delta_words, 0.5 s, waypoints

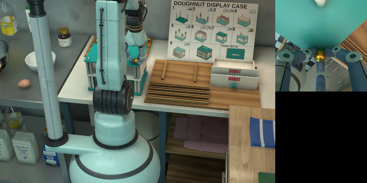R -33 905 1380, 1 100 0, 100 -1 -3, 19, tips 0 -19 146, 14 8 145, -15 8 145. Base. Camera 1088, -2 61 79, 100 3 0

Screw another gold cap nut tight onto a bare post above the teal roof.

R left 1 near 1 cw 52 close 15t500510495i488494494m512490493 B500500500
